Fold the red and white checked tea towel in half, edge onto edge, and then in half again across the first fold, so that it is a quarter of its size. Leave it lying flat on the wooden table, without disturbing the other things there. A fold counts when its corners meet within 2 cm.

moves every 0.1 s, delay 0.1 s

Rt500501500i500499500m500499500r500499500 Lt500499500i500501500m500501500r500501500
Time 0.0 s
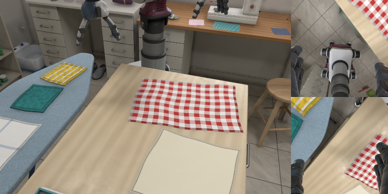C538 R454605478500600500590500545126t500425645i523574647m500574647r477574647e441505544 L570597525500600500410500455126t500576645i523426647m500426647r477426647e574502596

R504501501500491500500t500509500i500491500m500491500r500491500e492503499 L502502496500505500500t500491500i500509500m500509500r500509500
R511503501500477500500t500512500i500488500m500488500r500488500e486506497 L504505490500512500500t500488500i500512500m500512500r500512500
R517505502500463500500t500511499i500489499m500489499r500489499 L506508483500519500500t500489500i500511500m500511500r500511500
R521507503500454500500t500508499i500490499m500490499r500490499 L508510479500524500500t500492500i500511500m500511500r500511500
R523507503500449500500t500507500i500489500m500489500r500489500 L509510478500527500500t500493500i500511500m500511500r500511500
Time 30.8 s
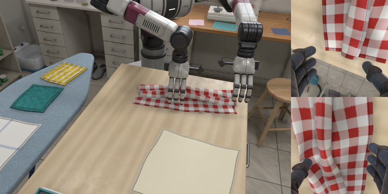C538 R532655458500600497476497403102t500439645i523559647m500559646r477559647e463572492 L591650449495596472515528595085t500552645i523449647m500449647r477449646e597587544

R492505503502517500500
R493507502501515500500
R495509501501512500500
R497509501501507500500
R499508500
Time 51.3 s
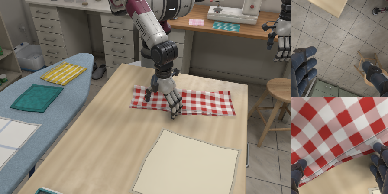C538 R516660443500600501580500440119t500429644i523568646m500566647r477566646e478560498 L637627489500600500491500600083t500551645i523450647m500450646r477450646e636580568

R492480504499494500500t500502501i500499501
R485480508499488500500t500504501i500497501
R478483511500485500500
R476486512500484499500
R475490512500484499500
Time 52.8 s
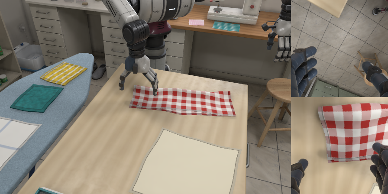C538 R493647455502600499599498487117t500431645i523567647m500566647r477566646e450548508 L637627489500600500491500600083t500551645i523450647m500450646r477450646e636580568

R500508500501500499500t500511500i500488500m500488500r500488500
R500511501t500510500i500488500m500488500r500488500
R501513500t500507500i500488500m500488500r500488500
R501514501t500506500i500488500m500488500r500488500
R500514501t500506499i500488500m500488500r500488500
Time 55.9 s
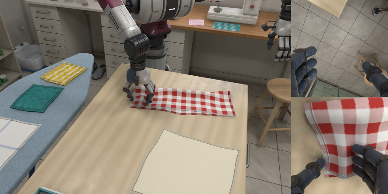C538 R495660455503600499599497487048t500465645i523530647m500531647r477531646e453553503 L637627489500600500491500600083t500551645i523450647m500450646r477450646e636580568

R503503499t500505500i500495500m500495500r500495500
R503503499t500505500i500495500m500495500r500495500
R504503500t500505500i500495500m500495500r500495500
R504503500t500505500i500495500m500495500r500495500
R503503500t500505500i500495500m500495500r500496500
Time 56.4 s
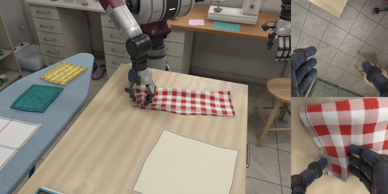C538 R496660455503600499599497487037t500469645i523524647m500524647r477525646e454553503 L637626489500600500491500600083t500551645i523450647m500450646r477450646e636580568

R503503500t500505500i500495500m500495500r500496500
R503503499t500505500i500495500m500495500r500496500
R504504499t500505500i500495500m500495500r500496500
R504503500t500505500i500495500m500495500r500496501
R503503500t500505500i500495500m500495500r500497501
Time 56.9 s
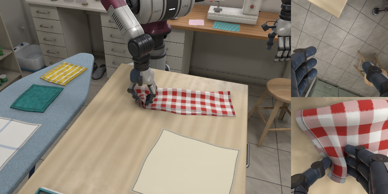C538 R498660454503600499599497487025t500475645i523517647m500517646r477518646e455554503 L637626489500600500491500600083t500551645i523450647m500450646r477450646e636580568

R503503499t500505500i500495500m500495500r500496501
R503504500t500505500i500495500m500495500r500496500
R504503500t500505500i500495500m500495500r500496500
R504503500t500505500i500495500m500495500r500496500
R503504500t500506500i500495500m500495500r500496501
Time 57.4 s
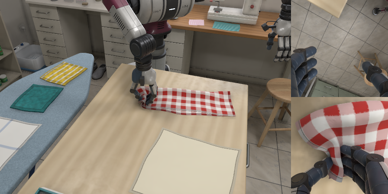C538 R500660454503600499599497487012t500480645i523509647m500510646r477511646e457554502 L637626489500600500491500600083t500551645i523450647m500450646r477450646e636580568

R502504500i500495500m500495500r500496501
R501503500t500506499i500495500m500495500r500496500
Rt500502499i500495500m500494500r500495500
R500504500i500495500m500494500r500495500
Rm500499499r500495500
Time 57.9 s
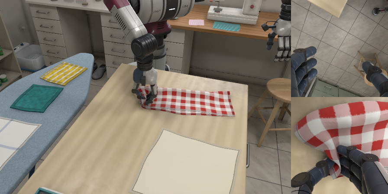C538 R501660454503600499599497487007t500482646i523504647m500506647r477506647e457554502 L637626489500600500491500600083t500551645i523450647m500450646r477450646e636580568

Rt500507498i500497499m500496498r500498499
R499505500501500500500t500517494i500493496m500491496r500494497
Rt500525489i500489494m500487494r500490495
Rt500526487i500488493m500485493r500489494
hold
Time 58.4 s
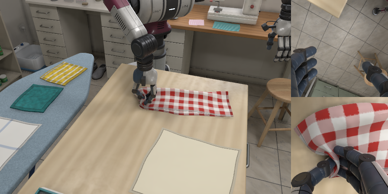C538 R501660454503600500599497487001t500486645i523498645m500505647r477499645e457554502 L637626489500600500491500600083t500551645i523450647m500450646r477450646e636580568

Ri500490495r500493496
hold
R500503500
R500500500
R499496500
R499490500
R500485500
R501483500
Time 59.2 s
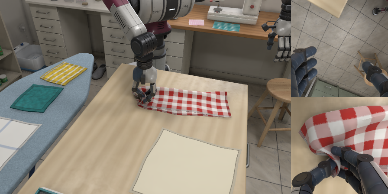C538 R501656454503600500599497487000t500487644i523494643m500505647r477498644e456552503 L637626489500600500491500600083t500551645i523450647m500450646r477450646e636580568

R500486500
R500492500
R500497500
hold
hold
Ri500507501r500508502
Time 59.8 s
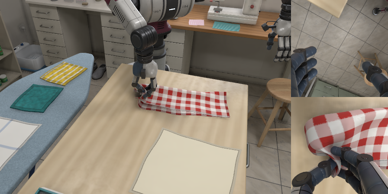C538 R501652454503600500599497487000t500487644i523494643m500505647r477498644e455551505 L637626489500600500491500600083t500551645i523450647m500450646r477450646e636580568

Ri500506500r500506500
Ri500506500r500506500
Ri500506500r500506500
Ri500507500r500508501
Ri500507500r500508501
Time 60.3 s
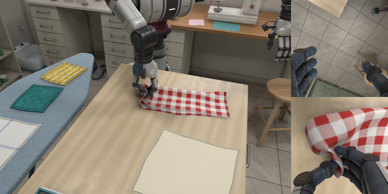C538 R501652454503600500599497487000t500491642i523503644m500507648r477507645e455551505 L637626489500600500491500600083t500551645i523450647m500450646r477450646e636580568

Ri500508501r500509501
Ri500509502r500509501
Ri500510502r500509501
Ri500510502r500510501
Ri500510501r500510501
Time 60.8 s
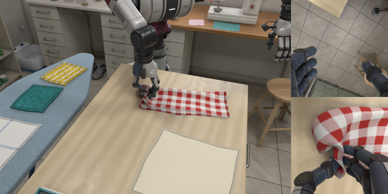C538 R501652454503600500599497487000t500493642i523517646m500508648r477522646e455551505 L637626489500600500491500600083t500551645i523450647m500450646r477450646e636580568

Ri500510501r500510500
Ri500509500r500508500
Ri500510500
Ri500507500
hold
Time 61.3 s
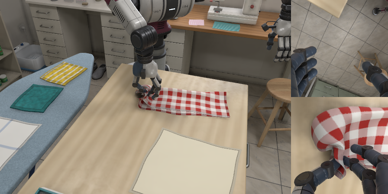C538 R501652454503600500599497487000t500494641i523530647m500509648r477532647e455551505 L637626489500600500491500600083t500551645i523450647m500450646r477450646e636580568

hold
hold
hold
hold
hold
